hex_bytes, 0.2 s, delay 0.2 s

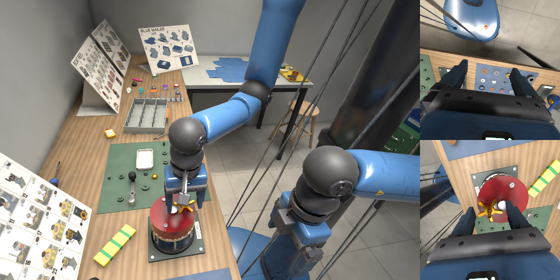R -20 500 369, 0 100 0, -98 0 -22, 68. L 202 453 244, 0 100 0, 21 0 -98, 94. Base. Camera 645, 6 61 79, 100 -9 0

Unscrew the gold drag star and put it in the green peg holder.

802805803800800800B4C800800800800800800000800800800
